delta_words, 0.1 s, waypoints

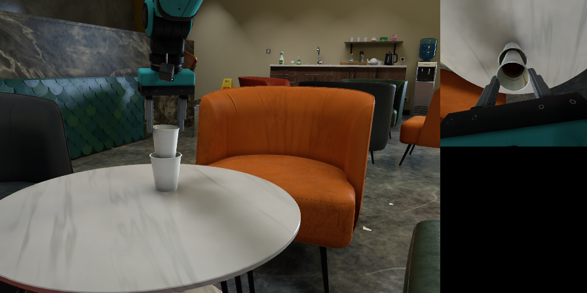R -118 123 773, -6 98 16, -93 0 -36, 56. Camera 818, 0 21 98, 100 -1 0

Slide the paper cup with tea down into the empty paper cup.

R down 34 tipaway 0 close 1
